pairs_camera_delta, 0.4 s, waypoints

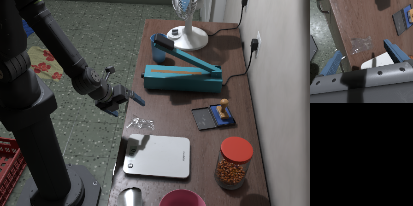R -96 19 1208, 53 39 75, 84 -33 -42, 110. Camera 1759, 0 -72 -70

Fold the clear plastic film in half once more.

position x=-8 y=+14 z=+13 rotation rx=-6.1 ry=+12.1 rz=-7.2
